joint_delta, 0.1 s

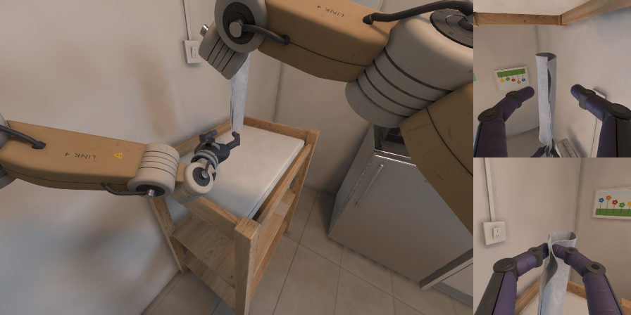R joints 127 -3 -92 56 -61 -61 -130, 658 -112 1343, 96 -26 14, -26 -97 0, 0, tips 0 -8 145, 0 4 144. L joints 115 0 -119 96 -14 -65 48, 584 -57 1089, 92 -38 1, 38 92 0, 48, tips 0 33 146, 0 -32 147. Torso joints 416. Head -10 33. Camera 118 -16 1305, 82 -15 -55, -17 -98 0

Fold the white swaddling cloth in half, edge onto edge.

R497468511459480485502500t500513493i500484491 L498462452434560529494501t500500500i500499500
